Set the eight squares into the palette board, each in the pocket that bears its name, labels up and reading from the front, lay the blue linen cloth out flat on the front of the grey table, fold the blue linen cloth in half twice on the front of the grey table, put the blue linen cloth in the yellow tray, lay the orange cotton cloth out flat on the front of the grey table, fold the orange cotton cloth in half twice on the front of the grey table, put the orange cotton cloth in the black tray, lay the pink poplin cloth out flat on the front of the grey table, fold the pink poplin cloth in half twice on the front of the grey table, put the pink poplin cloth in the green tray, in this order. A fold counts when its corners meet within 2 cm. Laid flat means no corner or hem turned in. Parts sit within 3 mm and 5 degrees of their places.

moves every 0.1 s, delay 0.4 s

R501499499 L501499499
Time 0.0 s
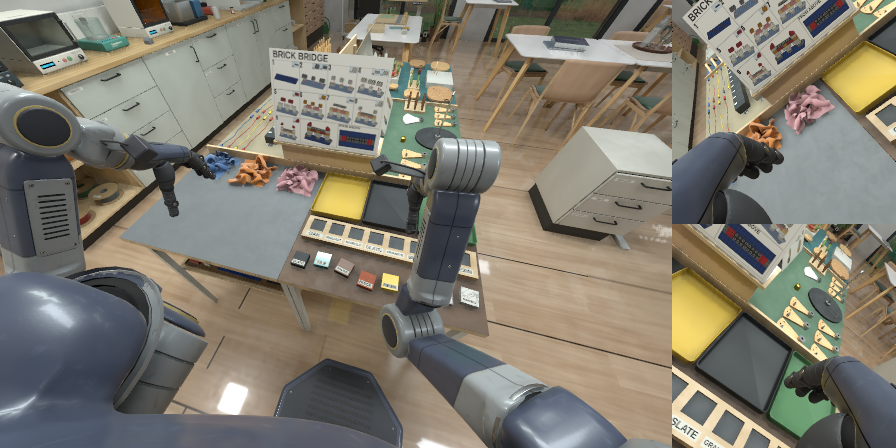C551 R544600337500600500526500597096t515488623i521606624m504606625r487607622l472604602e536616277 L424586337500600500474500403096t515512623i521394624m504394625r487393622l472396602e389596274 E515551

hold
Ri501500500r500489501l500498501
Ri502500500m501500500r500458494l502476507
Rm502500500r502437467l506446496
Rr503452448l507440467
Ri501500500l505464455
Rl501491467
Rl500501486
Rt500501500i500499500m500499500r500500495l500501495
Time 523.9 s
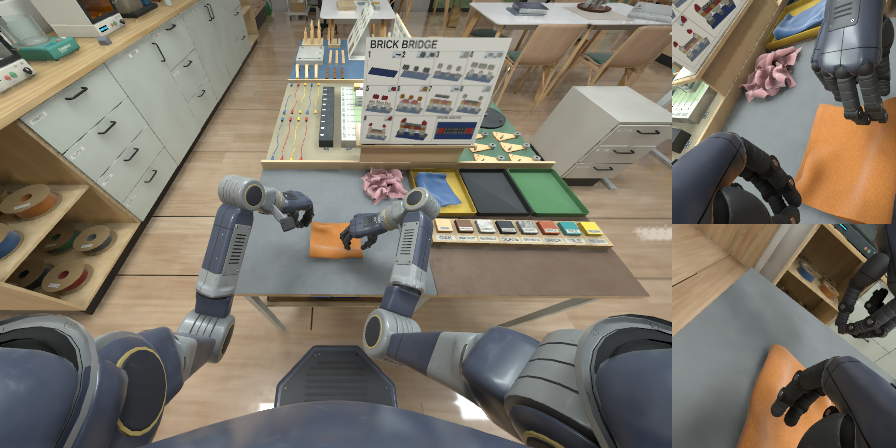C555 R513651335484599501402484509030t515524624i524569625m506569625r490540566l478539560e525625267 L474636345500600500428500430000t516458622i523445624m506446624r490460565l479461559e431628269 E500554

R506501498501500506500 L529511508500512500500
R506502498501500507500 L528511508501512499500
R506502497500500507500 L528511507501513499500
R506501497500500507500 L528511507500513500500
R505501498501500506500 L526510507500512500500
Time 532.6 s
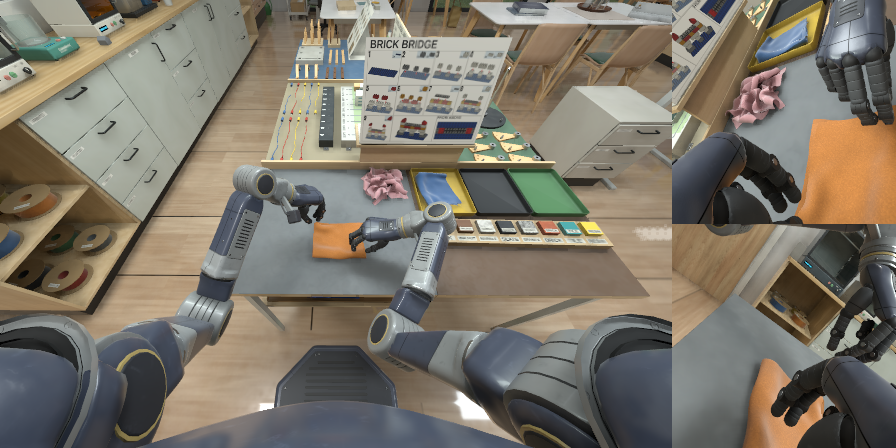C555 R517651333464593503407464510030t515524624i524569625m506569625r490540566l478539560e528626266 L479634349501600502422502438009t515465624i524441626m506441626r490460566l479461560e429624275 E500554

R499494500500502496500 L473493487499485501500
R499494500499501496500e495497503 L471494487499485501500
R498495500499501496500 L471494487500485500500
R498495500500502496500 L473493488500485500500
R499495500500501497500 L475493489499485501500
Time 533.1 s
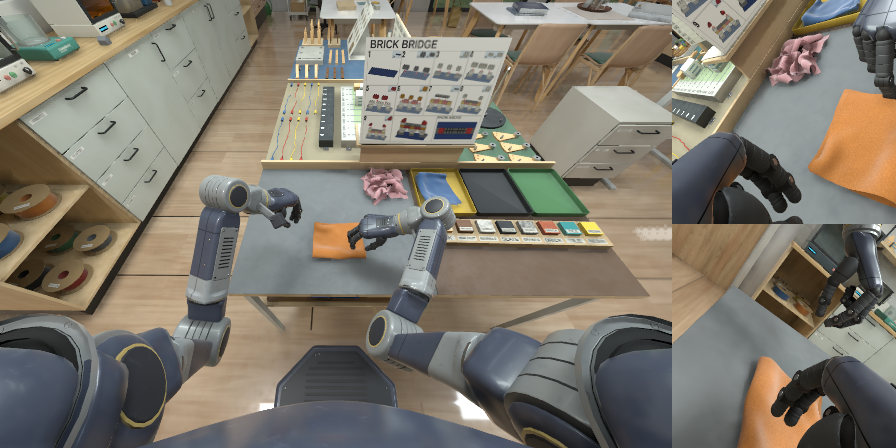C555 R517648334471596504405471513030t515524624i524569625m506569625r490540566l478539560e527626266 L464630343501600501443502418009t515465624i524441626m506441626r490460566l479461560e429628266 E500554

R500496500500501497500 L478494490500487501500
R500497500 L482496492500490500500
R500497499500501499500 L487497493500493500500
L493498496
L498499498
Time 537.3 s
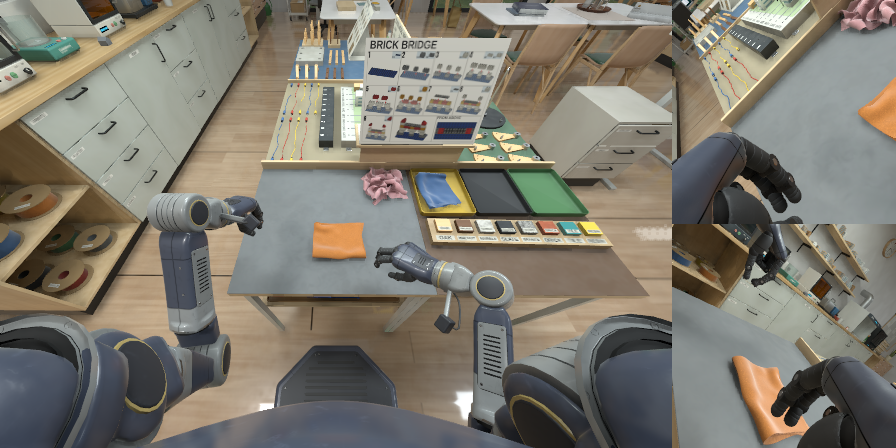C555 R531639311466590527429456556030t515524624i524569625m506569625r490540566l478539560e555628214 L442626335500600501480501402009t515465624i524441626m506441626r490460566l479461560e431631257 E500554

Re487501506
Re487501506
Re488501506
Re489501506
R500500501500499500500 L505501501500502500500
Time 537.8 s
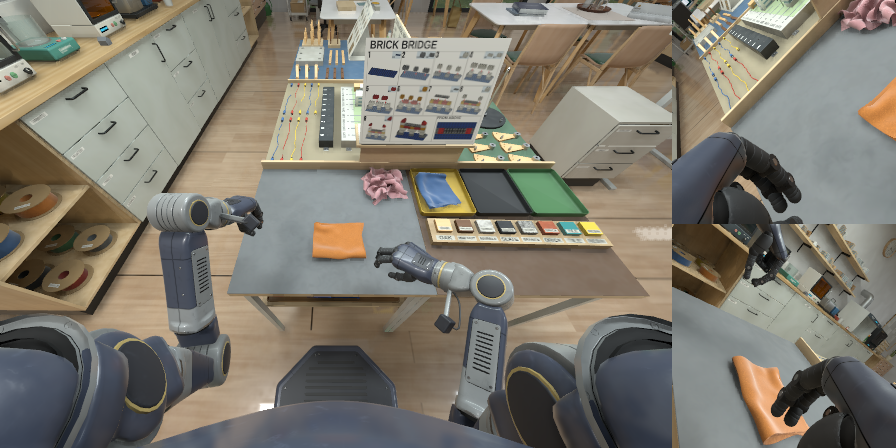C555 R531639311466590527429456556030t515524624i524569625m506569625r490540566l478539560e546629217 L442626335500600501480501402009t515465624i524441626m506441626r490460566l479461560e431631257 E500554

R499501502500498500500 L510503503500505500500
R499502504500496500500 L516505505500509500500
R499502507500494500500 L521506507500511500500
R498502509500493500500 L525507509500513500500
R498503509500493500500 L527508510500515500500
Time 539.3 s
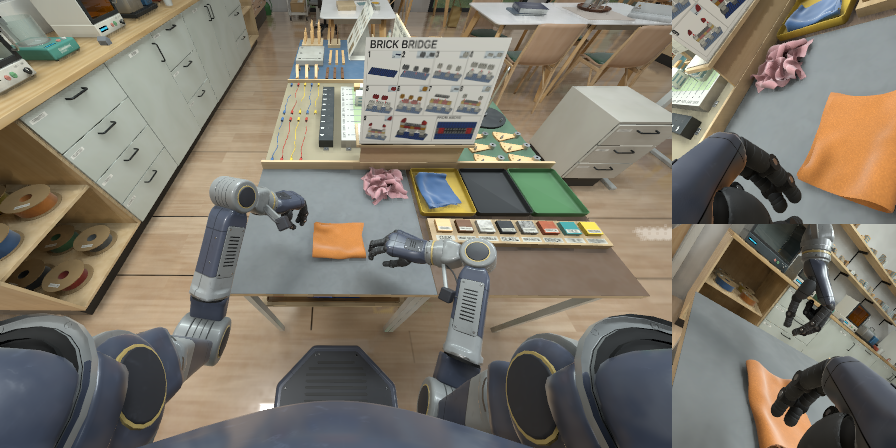C555 R528643320460590517417457536030t515524624i524569625m506569625r490540566l478539560e548634238 L470634345500600501433500426009t515465624i524441626m506441626r490460566l479461560e429627268 E500554

R497504507501493500500 L528509507496512500500
R497505507502494500500 L529508505495510501500
R496507508504495500500 L530508505495511501500
R495509509505495500500 L531509505494511500500
R494509508505495499500 L530511506493511501500
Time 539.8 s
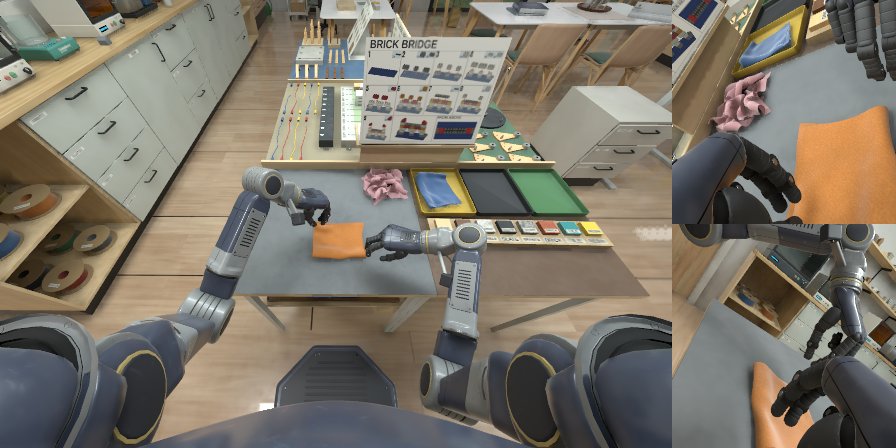C555 R527645325458590511413457524030t515524624i524569625m506569625r490540566l478539560e552634247 L485639350500600499414499448009t515465624i524441626m506441626r490460566l479461560e430623279 E500554

R493508507505495499500 L529512508494512501500
R494507505506495500500 L526511507494513501500
R495507503506495500500 L523510504494512501500
R494506503504496500500 L518512502496507500500
R493505503502498500500 L514515502
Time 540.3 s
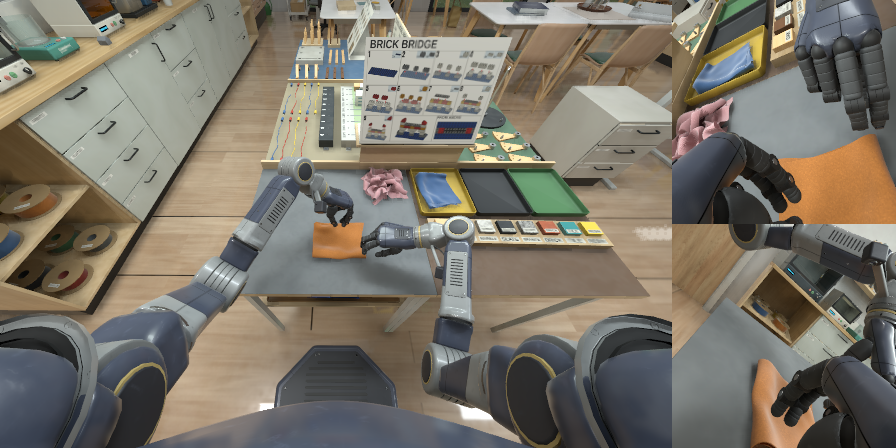C555 R524650329457590512411456511030t515524624i524569625m506569625r490540566l478539560e553633252 L502645353496599487406492468009t515465624i524441626m506441626r490460566l479461560e437614293 E500554

R494504501501499499500 L508515501500500500500
R495503500 L503512500
L500507500
hold
hold
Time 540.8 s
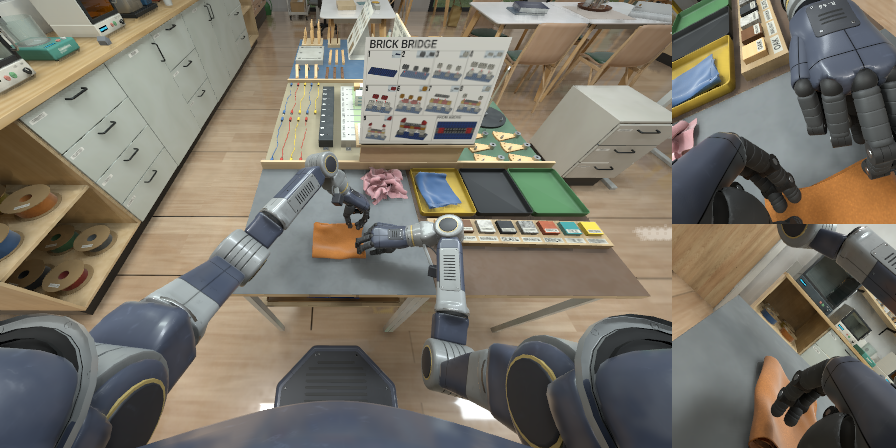C555 R521654332456589516410456501030t515524624i524569625m506569625r490540566l478539560e553633254 L513652355492597479402489485009t515465624i524441626m506441626r490460566l479461560e449605301 E500554

R498500499
R497500499
R496499499
R495499499
R493499499
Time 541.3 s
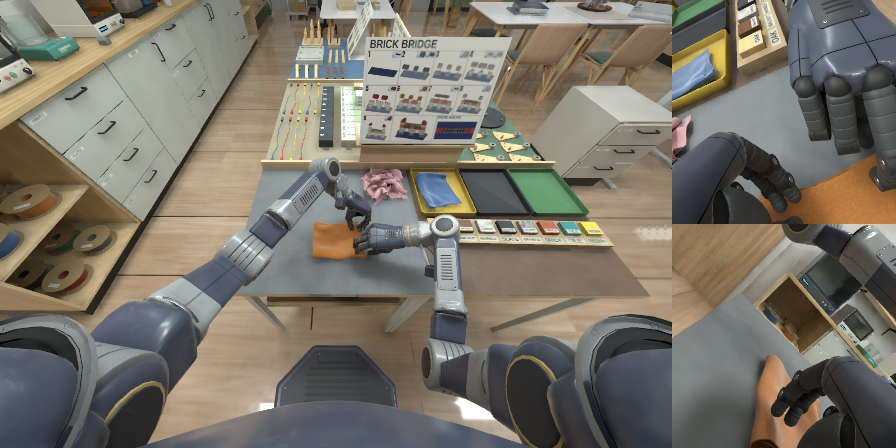C555 R520655332457589516410457500030t515524624i524569625m506569625r490540566l478539560e553633254 L514656356492597479402489485009t515465624i524441626m506441626r490460566l479461560e450605301 E500554

R493499500
R493499500
R493499499
R493500499
R493500500
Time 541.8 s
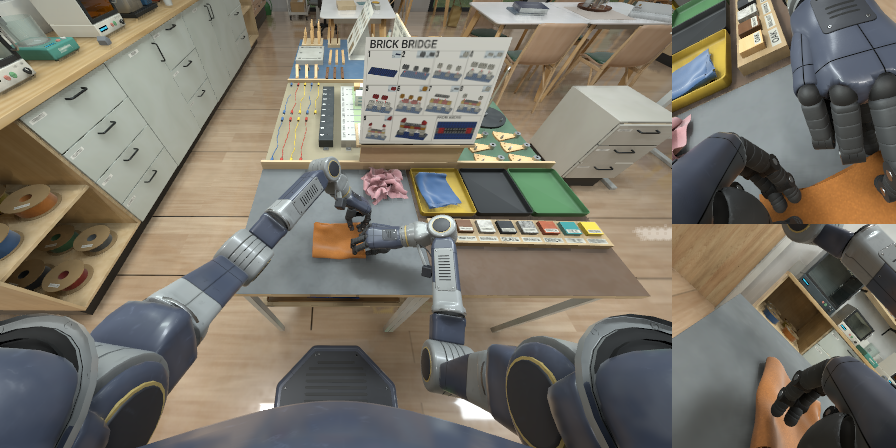C555 R517655332457589516410457500030t515524624i524569625m506569625r490540566l478539560e553633254 L514656356492597479402489485009t515465624i524441626m506441626r490460566l479461560e450605301 E500554

R494500502
R495499504
R497499506
R498499506
R499501504
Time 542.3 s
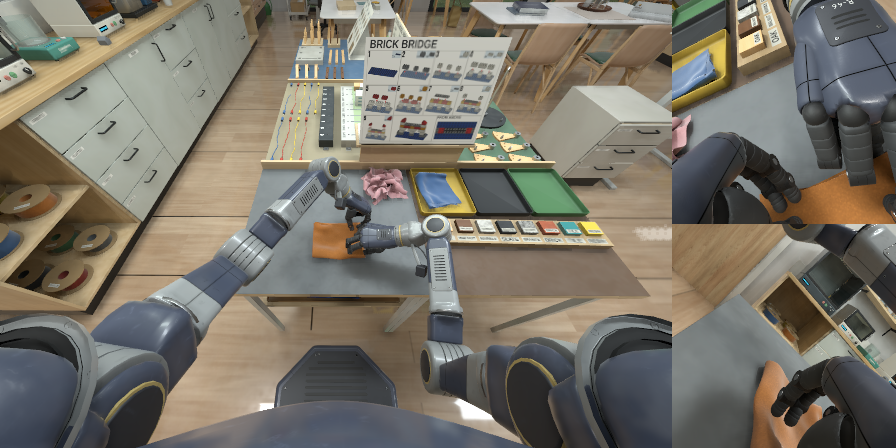C555 R514655333457589516410457500030t515524624i524569625m506569625r490540566l478539560e553633254 L514656356492597479402489485009t515465624i524441626m506441626r490460566l479461560e450605301 E500554

R499503502
R500503501
hold
R500502499 L500500499
hold
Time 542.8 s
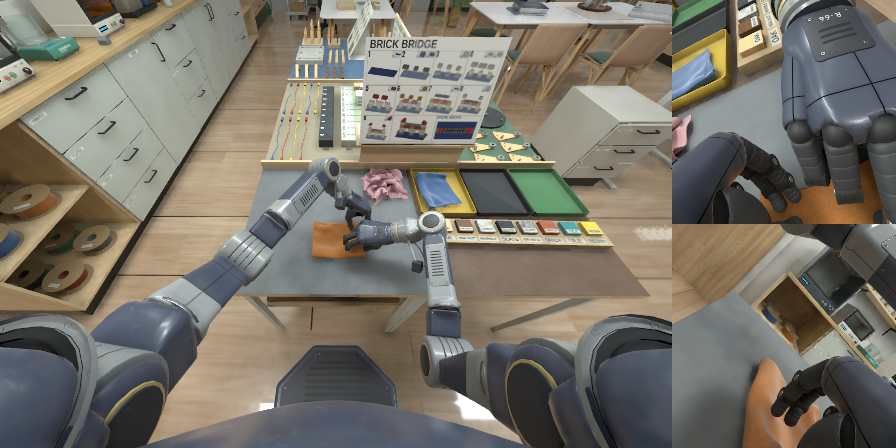C555 R512655336457589516410457500030t515524624i524569625m506569625r490540566l478539560e553632257 L514656356492597479402489485009t515465624i524441626m506441626r490460566l479461560e450605301 E500554

Rt499497501
hold
Rt500496501
Rt500495501 L500500500
L500500502
Rt500494501 L501500503
L501500503
Rt500494501 L501500503
Rt500493501 L500499504
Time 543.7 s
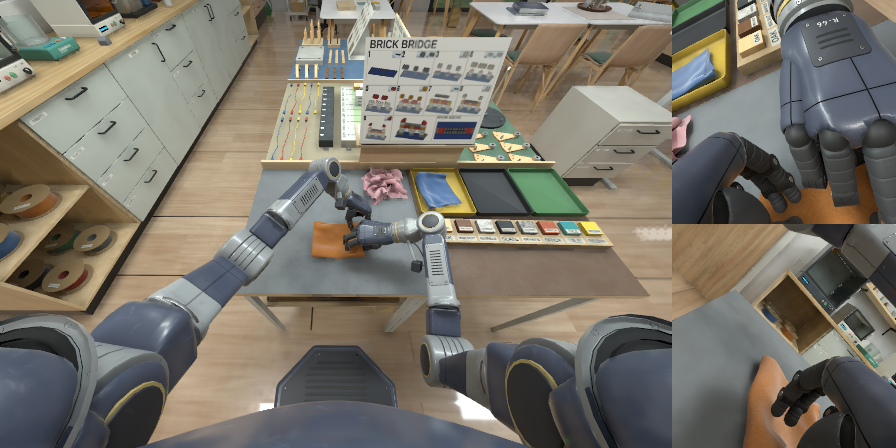C555 R512655336457589516410457500028t515527624i524569625m506569625r490540566l478539560e553632257 L514656356492597479402489485009t515465624i524441626m506441625r490460566l479461560e450605301 E500554

L500499504
Rt500493501 L500499503
Rt500492501 L500500502
L500500502
hold
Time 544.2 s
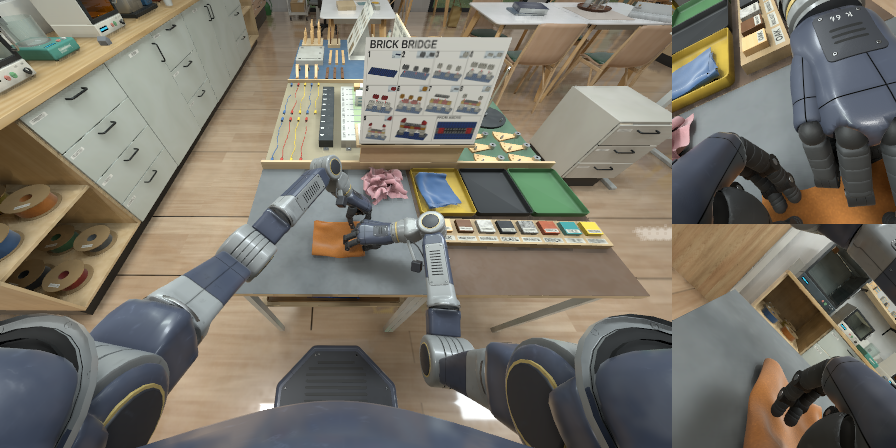C555 R512655336457589516410457500028t515526624i524569625m506569625r490540566l478539560e553632257 L515656358492597479402489485009t515465624i524441626m506442625r490460566l479461560e452602303 E500554

hold
Rt500492501
hold
Rt500491501 L500500499501500500500
L500500498506501501500
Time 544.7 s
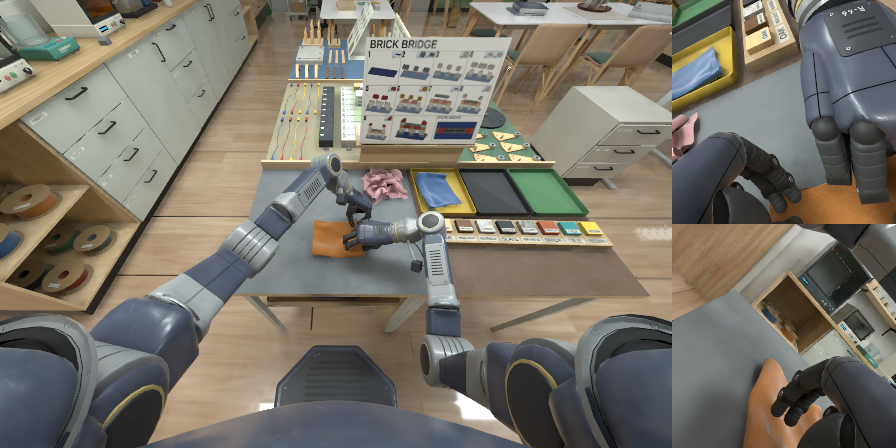C555 R512655336457589516410457500029t515525624i524569625m506569625r490540566l478539560e553632257 L515656360492597479402489485009t515465624i524441626m506442625r490460566l479461560e453601304 E500554

L499500497510501502500
L499501496512500501500e484516489
L500501496513500500500
L500501496513500500500
L499501497513500500500m501500500
L500501498509500500500
Rt501491502 L500501499505500500500m500500499
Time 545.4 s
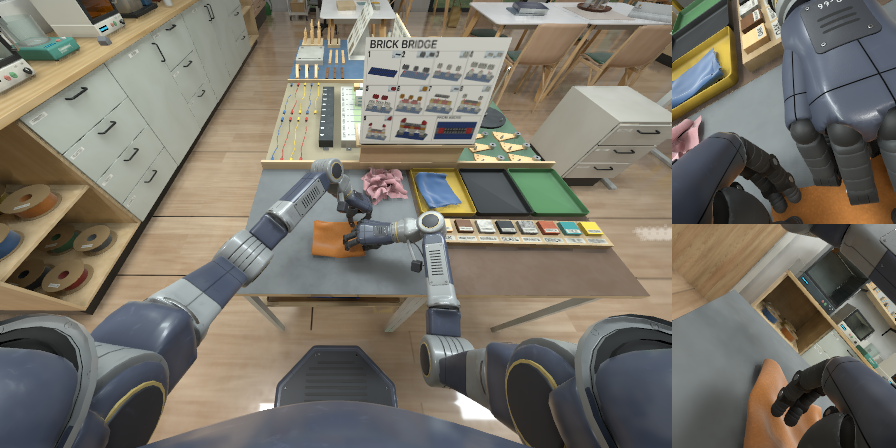C555 R512655336457589516410457500029t515525624i524569625m506569625r490540566l478539560e553632257 L515656359490599492402489484009t515465624i524441626m506442625r490460566l479461560e449606300 E500554

L499501502m499500500
L499501503
L500501504
L500501504
L500500504i500499500
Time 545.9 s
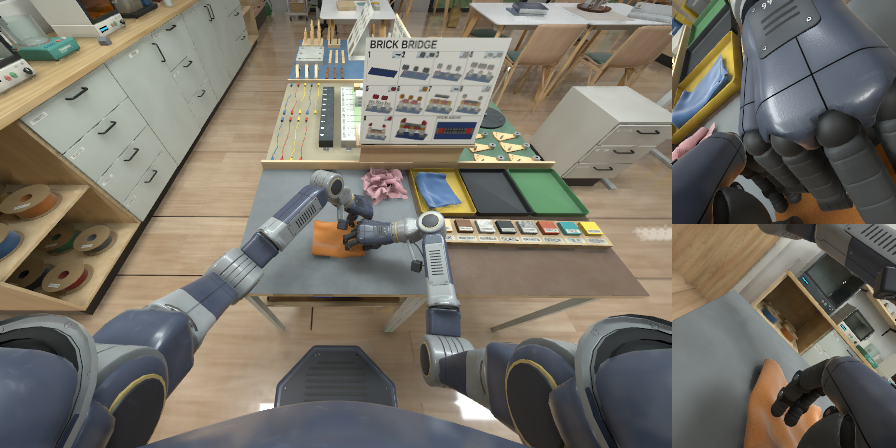C555 R512655337457589516410457500030t515524624i524569625m506569625r490540566l478539560e553632257 L515657359491599511402493482008t515465624i524442626m507442625r490460566l479461560e444613295 E500554

L501500504
L501500503
Rt501491500 L501500502
Li500498500
hold
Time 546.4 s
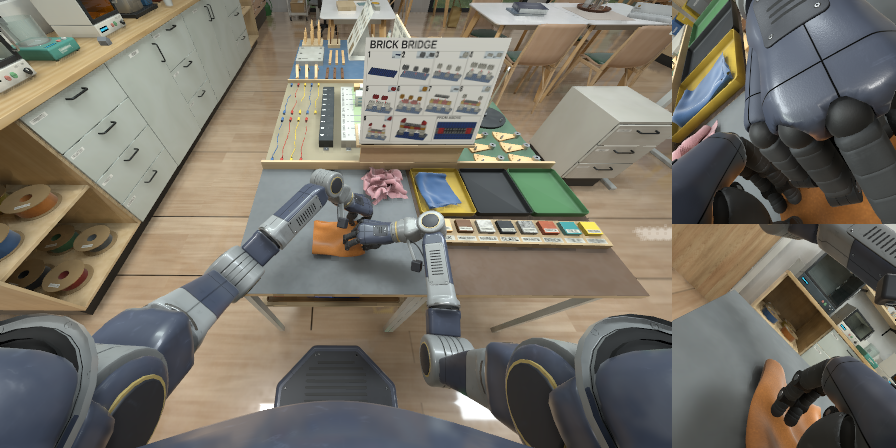C555 R512655337457589516410457500030t515524625i524569625m506569625r490540566l478539560e553632257 L515657361491599511402493482008t515465624i524442625m506442625r490460566l479461560e445612296 E500554

L500500500
Rt502492501
Li501498501
R501501499
R502498500
R506497500t502493501 Li500498501
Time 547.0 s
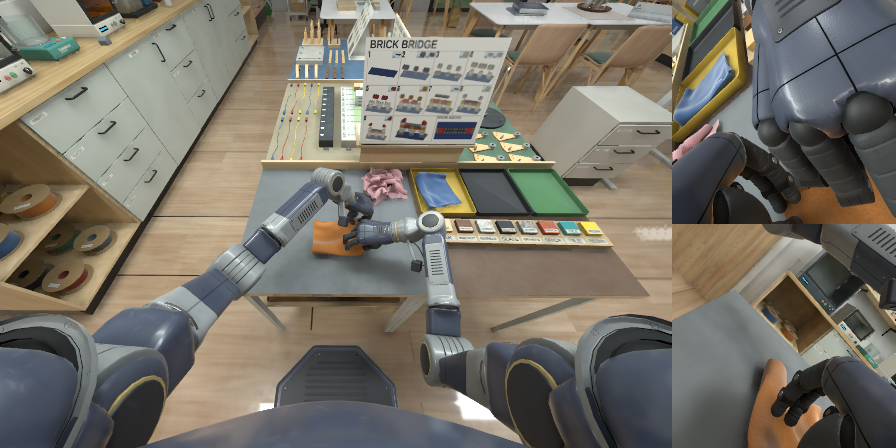C555 R512655336457589516410457500030t515524624i524569625m506569625r490540566l478539560e553632257 L516657362490599511402493482008t515465624i523442625m506442625r490460566l479461560e445611296 E500554

R511498499t501496501
R514498498
R515498497t501500500
R510495498499500496500t500501500
R503491498497500491500t500502500
R496490498496500487500t500503500
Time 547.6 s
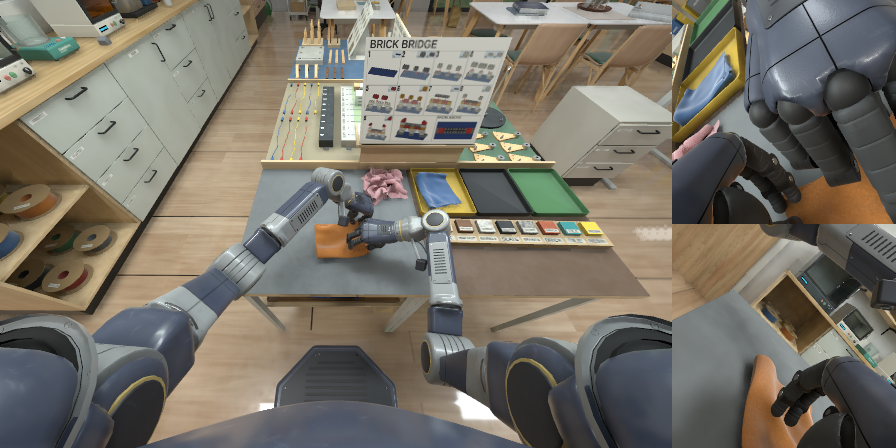C555 R516654336457589516410457500035t516519625i524569625m506569625r490540566l478539560e553632258 L516656362491599511402493482009t515465624i524441625m506442625r490460566l479461560e445611296 E500554

R492490498496499486500
R490492497496499486500t502502499 Li500499501
R489495497496499486500t502502499
R489497497496499486500t503502499
R489498497496499488500 Li500499500
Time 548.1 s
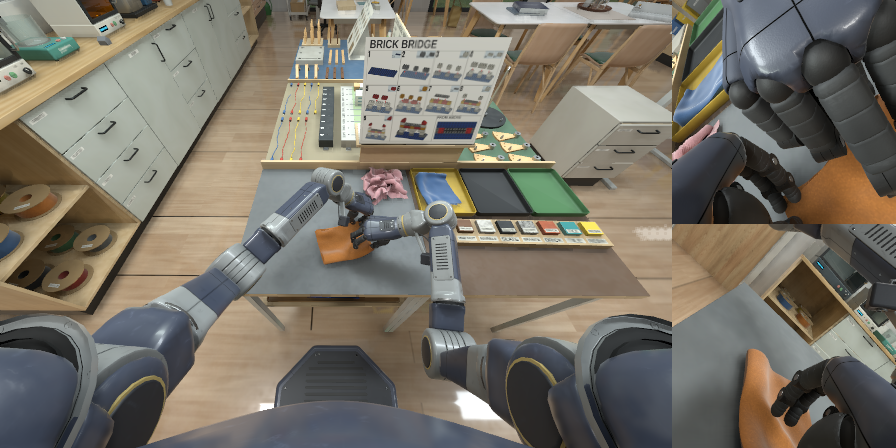C555 R518651336470595512405470502033t514522625i524569625m506569625r490540566l478539560e554631260 L516656362491599511402493482009t515465624i524441626m506442625r490460566l479461560e445611296 E500554

R490499497497499491500t504502500
R492500497498499493500
R495499498499500495500
R498499498
R500499499500500500500
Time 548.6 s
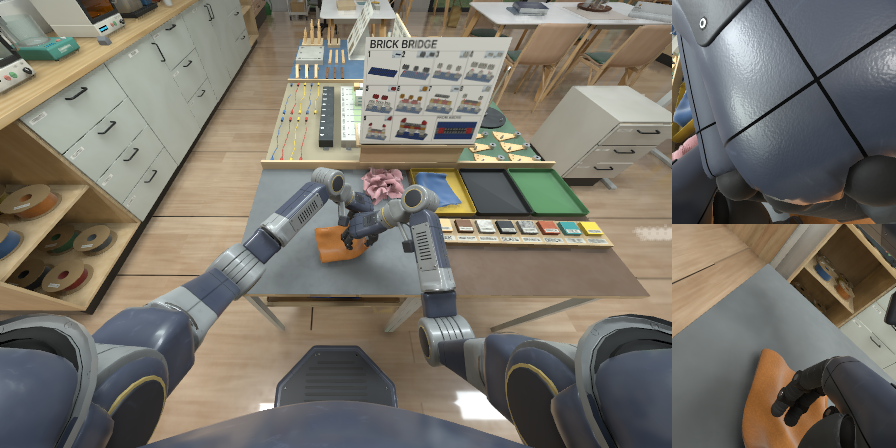C555 R514649335494600504400494501030t514524624i524569625m506569625r490540566l478539560e554630266 L516656362491599511402493482008t515465624i524442626m506442625r490460566l479461560e445611296 E500554

R500500499 Li500498500
Rt503500501
R500500498
R500502498
R500505497
